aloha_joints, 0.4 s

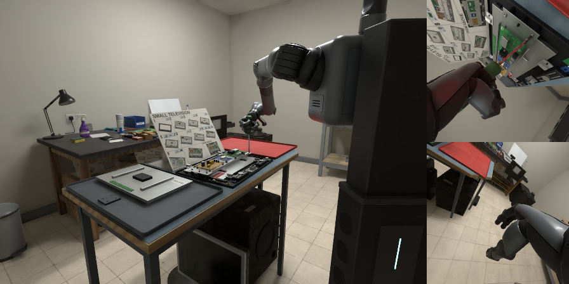R joints -34 105 1 84 -27 44 103, 469 -516 184, 0 0 -100, 84 55 0, 63, tips 16 7 123, 27 86 125, 6 86 125, -16 86 121. L joints 95 25 -138 54 135 -115 71, 486 277 167, -97 -11 -22, 1 -93 38, 0, tips 23 -35 94, 25 -41 67, 6 -38 65, -13 -36 58. Torso joints 740. Base. Camera -683 453 370, 98 1 -22, 1 -100 -1
[1.650, 0.443, -2.402, 0.938, 2.358, -2.002, 1.239, 0.00, 0.023, -0.035, 0.094, 0.025, -0.041, 0.067, 0.006, -0.038, 0.065, -0.013, -0.036, 0.058, -0.594, 1.828, 0.026, 1.461, -0.465, 0.767, 1.792, 0.65, 0.016, 0.007, 0.123, 0.027, 0.086, 0.125, 0.006, 0.086, 0.125, -0.016, 0.086, 0.121, 0.740, 0.000, 0.000, 0.000]

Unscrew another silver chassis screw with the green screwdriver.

[1.632, 0.420, -2.418, 0.892, 2.376, -2.019, 1.223, 0.00, 0.023, -0.036, 0.094, 0.024, -0.041, 0.066, 0.006, -0.044, 0.064, -0.013, -0.042, 0.061, -0.563, 1.846, -0.022, 1.462, -0.437, 0.759, 1.778, 0.65, 0.017, 0.008, 0.123, 0.027, 0.085, 0.125, 0.006, 0.087, 0.125, -0.016, 0.086, 0.121, 0.740, 0.000, 0.000, 0.000]
